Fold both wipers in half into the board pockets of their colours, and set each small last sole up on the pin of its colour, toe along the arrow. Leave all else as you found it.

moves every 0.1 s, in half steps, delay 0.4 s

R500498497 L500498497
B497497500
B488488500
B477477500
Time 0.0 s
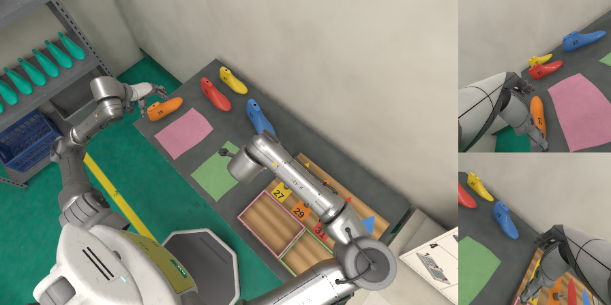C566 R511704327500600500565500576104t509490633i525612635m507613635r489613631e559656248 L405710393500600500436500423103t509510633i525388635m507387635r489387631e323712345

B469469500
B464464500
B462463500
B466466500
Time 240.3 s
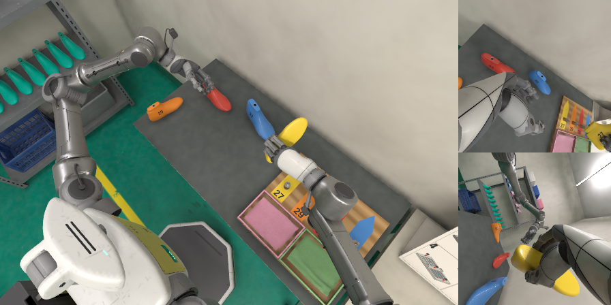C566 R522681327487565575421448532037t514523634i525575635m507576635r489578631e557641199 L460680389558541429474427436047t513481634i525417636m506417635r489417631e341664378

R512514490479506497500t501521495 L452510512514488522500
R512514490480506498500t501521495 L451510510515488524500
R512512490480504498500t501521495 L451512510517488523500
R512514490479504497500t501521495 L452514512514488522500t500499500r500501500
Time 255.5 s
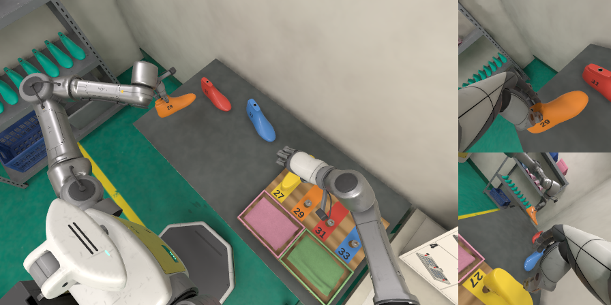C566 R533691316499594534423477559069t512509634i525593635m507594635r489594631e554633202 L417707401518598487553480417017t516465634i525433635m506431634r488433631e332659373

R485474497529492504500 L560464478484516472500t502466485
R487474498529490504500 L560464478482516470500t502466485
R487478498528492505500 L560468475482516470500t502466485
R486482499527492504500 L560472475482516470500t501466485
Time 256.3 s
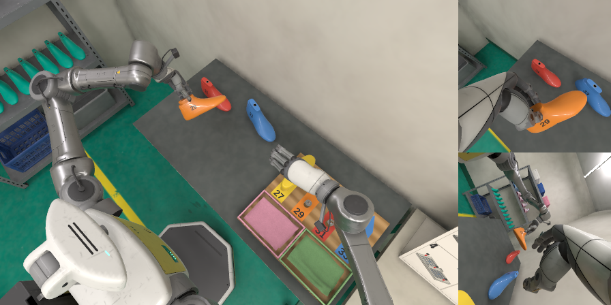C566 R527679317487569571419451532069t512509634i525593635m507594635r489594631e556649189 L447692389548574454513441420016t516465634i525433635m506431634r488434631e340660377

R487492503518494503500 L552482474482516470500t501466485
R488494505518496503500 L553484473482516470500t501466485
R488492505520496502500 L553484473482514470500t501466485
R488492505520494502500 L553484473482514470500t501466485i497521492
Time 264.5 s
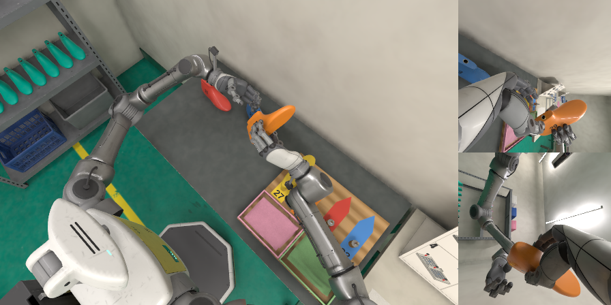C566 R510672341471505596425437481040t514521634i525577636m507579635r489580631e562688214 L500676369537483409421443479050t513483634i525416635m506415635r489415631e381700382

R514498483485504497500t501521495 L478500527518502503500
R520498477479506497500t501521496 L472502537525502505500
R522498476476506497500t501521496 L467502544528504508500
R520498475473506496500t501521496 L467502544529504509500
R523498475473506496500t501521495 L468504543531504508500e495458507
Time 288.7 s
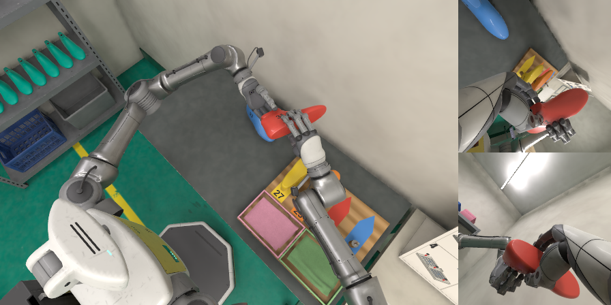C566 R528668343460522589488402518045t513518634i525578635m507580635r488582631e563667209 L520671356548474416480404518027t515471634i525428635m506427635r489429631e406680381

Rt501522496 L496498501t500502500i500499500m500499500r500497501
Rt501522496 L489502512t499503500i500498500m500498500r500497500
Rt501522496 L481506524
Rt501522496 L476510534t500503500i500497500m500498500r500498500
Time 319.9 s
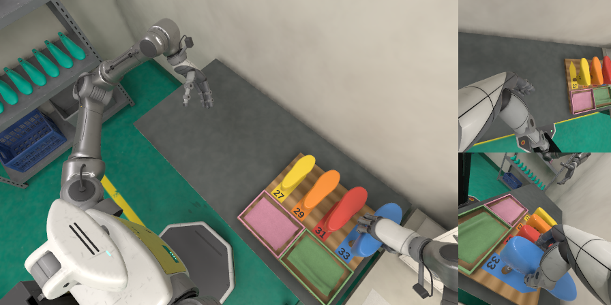C566 R592711265508600505430502572049t513516634i525580635m506582635r489584631e553642184 L458678372507549413454424453103t509510633i525388635m507387636r488387631e363672385

R496500498505498496500t499522496
R497500500505500496500t499522496
R497498500505500496500t499522496
R497498500505500496500t499522496
R499500498505500496500t499522496
R497500497505500496500t499522496
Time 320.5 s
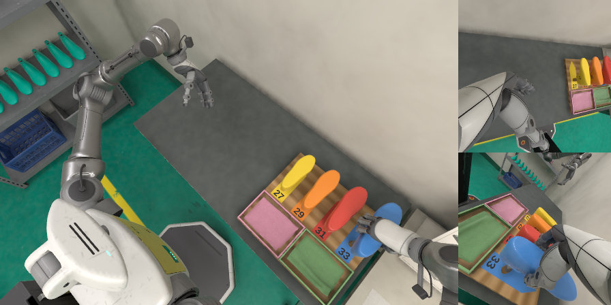C566 R591712265509599507430501571049t513516634i525580635m506582635r489584631e553642183 L458678372507549413454424453103t509510633i525388635m507387636r488387631e363672385

Rt499522496
Rt499522496
Rt499522496
R497496500t499522496
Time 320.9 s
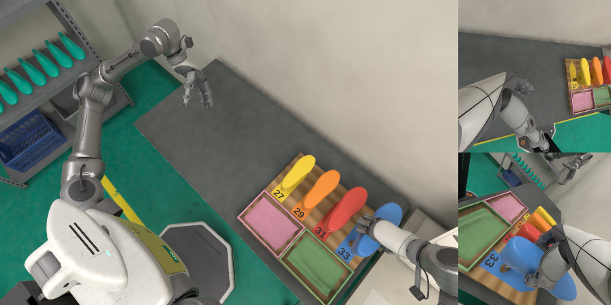C566 R592713265512599510430501571049t513516634i525580635m506582635r489584631e552643181 L458678372507549413454424453103t509510633i525388635m507387636r488387631e363672385

Rt499522496i500490498
Rt499522496
R497496500502500499500t499522496
Rt499522496
R498498501t499522496
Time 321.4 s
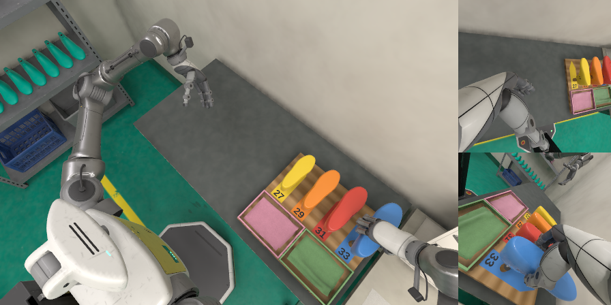C566 R592713265512599511430501571049t513516634i525580635m506582635r489584631e552643181 L458678372507549413454424453103t509510633i525388635m507387636r488387631e363672385

Rt499522496
R497500500t499522496
R496500498t499522496
R496500498t499522496
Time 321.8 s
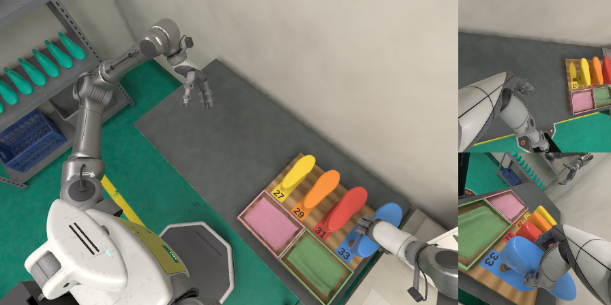C566 R592713266512599511430501571048t513516634i526580635m507582635r489584631e552643181 L458678372507549413454424453103t509510633i525388635m507387636r488387631e363672385

R497500500t499522496
R497500500t499522496
Rt499522496r500496499
Rt499522496
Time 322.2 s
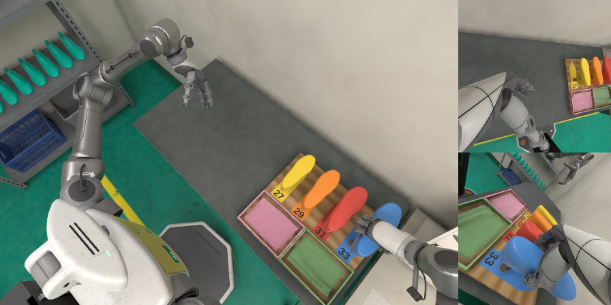C566 R592714266512599511430501571048t513516634i526580635m507582635r489584631e552643181 L458678372507549413454424453103t509510633i525388635m507387636r488387631e363672385

Rt499522496
Rt499522496
Rt499522496
Rt499522496
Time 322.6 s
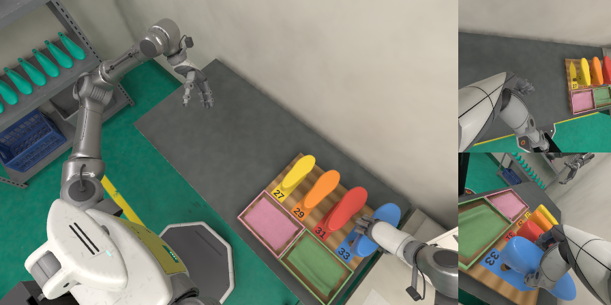C566 R592715266512599511430501571048t513516634i526580635m507582635r489584631e552643182 L458678372507549413454424453103t509510633i525388635m507387636r488387631e363672385

R497498500t499522496
R496502498t499522496
R496504498t499522496
R497504500t499522496
R497504500t499522496
R496504498502502499500t499522496
R496506498t499522496
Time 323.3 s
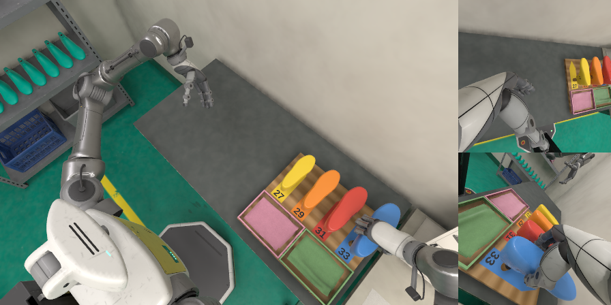C566 R592716265512599511430501571048t513516634i526580635m507582635r489584631e553644182 L458678372507549413454424453103t509510633i525388635m507387636r488387631e363672385

R496504498t499522496i498490499
R497502500t499522496
R497500500t499522496
R497500500t499522496i499490498
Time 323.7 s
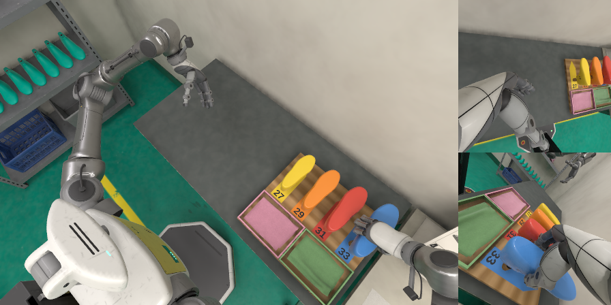C566 R592718266513599512430500572048t513516634i526580635m507582635r489584631e553644181 L458678372507549413454424453103t509510633i525388635m507387636r488387631e363672385

R497500500t499522496
R497502500t499522496
R497504500t499522496
Rt499522496 L497500500
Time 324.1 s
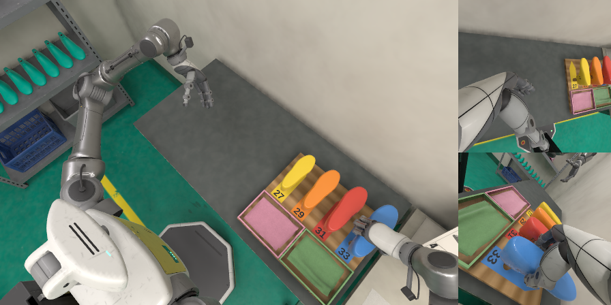C566 R592720265513599512430500572049t513516634i525580636m507582636r489584631e553645182 L458678372507549413454424453103t509510633i525388635m507387636r488387631e363672385

Rt499522496
Rt499522496
Rt499522496
R496502498t499522496r501497499
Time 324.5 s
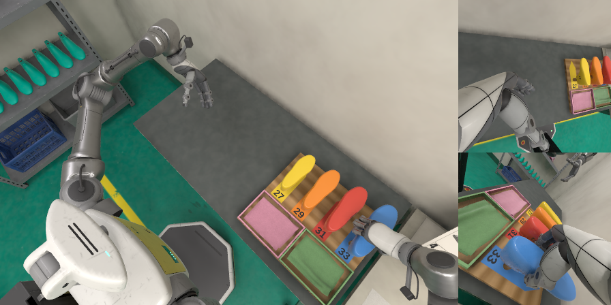C566 R592720266513598512430500572048t513516634i525579635m506582635r489584631e553645182 L458678372507549413454424453103t509510633i525388635m507387636r488387631e363672385

R496500498t499522496
R496498498t499522496
R496496498t499522496
Rt499522496
Rt499522496
Rt499522496
Rt498521496
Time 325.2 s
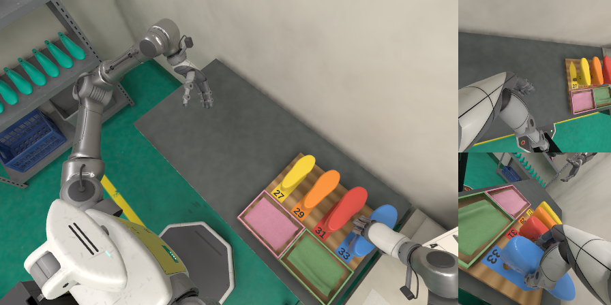C566 R592720266513598512430501572048t513516634i525579636m506582635r490584631e553645182 L458678372507549413454424453103t509510633i525388635m507387636r488387631e363672385

Rt498519497i500492499r500498500
Rt499509499i500496499m500497499r500499500
Rt500500499i499500500m500501500r500500499
Rt500499500i499500500r500501500
Ri500501500m500501500
Rt500500501m500501500r500501500
Rt500499500i500502500m500502500r500502500
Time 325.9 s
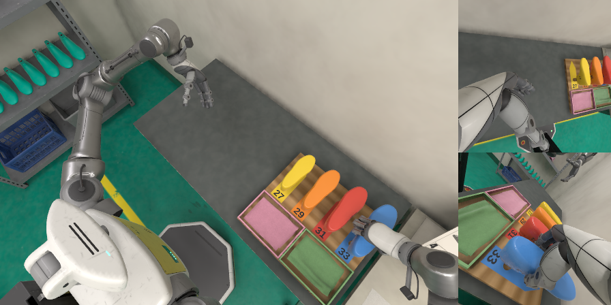C566 R592720266513598512430500572049t513516634i525580636m507583635r490584631e553645182 L458678372507549413454424453103t509510633i525388635m507387636r488387631e363672385

Rt500497500i500503500m500503500r500503500
Rr500502500
Rt500499500i500504500m500502500
Rt500502500r499500500
Rt500499500i500506500m500504500r499503500
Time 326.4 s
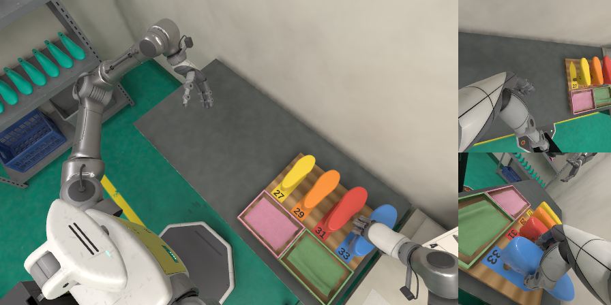C566 R592720265513598512430500572054t512513634i525582636m507585635r490586631e553645182 L458678372507549413454424453103t509510633i525388635m507387636r488387631e363672385

Rt499496500i500508500m500507500r499507501
hold
hold
hold
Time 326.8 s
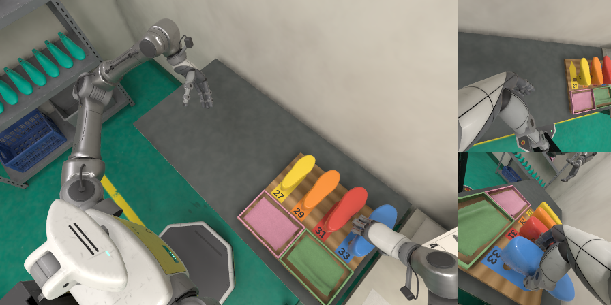C566 R592720266513598512430500572058t512512634i525587636m507587635r489588631e553645182 L458678372507549413454424453103t509510633i525388635m507387636r488387631e363672385

hold
R499496498t500499500i500501500m500501500r500501500
R499492498i500500499m500500499r500500499
R497488500t500498500i500502500m500502500r500501500
R497488500t500499500i500501500m500501500
R497480500t500499500i500502500m500502500r500502500
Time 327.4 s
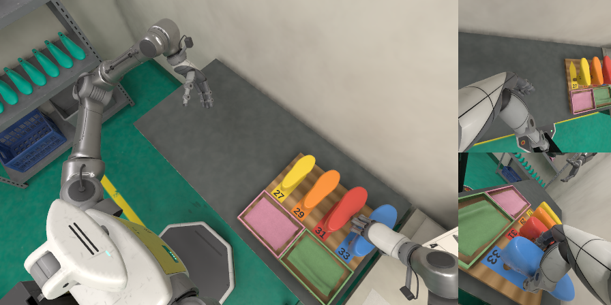C566 R592720266513598512430500572069t512508634i525594636m507594635r489595632e553645182 L458678372507549413454424453103t509510633i525388635m507387636r488387631e363672385

R497468500r500501500
R496462498t500498500r500501500
R496460498t500499500
R498460501t500499500i500501500m500501500r500501500
